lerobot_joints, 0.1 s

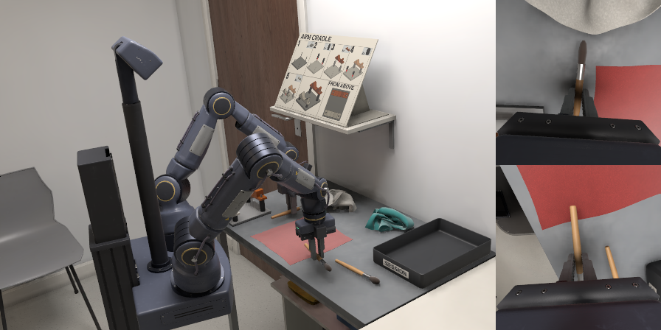R joints 13 32 25 110 -43 53 -53, 429 -180 47, 0 0 -100, 100 3 0, 13. L joints -26 42 -31 98 0 45 13, 486 189 29, 0 0 -100, 20 -98 0, 13. Torso joints 430. Base. Camera -104 -1548 913, 23 91 -35, 95 -28 -11
{"right_j1.pos": 12.9, "right_j2.pos": 31.5, "right_j3.pos": 25.2, "right_j4.pos": 110.0, "right_j5.pos": -42.5, "right_j6.pos": 52.9, "right_j7.pos": -52.5, "right_grip.pos": 12, "left_j1.pos": -26.2, "left_j2.pos": 41.7, "left_j3.pos": -31.5, "left_j4.pos": 97.9, "left_j5.pos": 0.5, "left_j6.pos": 45.3, "left_j7.pos": 12.6, "left_grip.pos": 12, "t1.pos": 430.4, "forward.pos": 0.0, "left.pos": 0.0, "turn_left.pos": 0.0}

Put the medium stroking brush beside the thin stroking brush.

{"right_j1.pos": 8.5, "right_j2.pos": 33.6, "right_j3.pos": 25.8, "right_j4.pos": 109.8, "right_j5.pos": -43.1, "right_j6.pos": 53.5, "right_j7.pos": -49.5, "right_grip.pos": 8, "left_j1.pos": -27.1, "left_j2.pos": 40.4, "left_j3.pos": -31.8, "left_j4.pos": 97.9, "left_j5.pos": 0.1, "left_j6.pos": 46.8, "left_j7.pos": 13.1, "left_grip.pos": 8, "t1.pos": 430.4, "forward.pos": 0.0, "left.pos": 0.0, "turn_left.pos": 0.0}
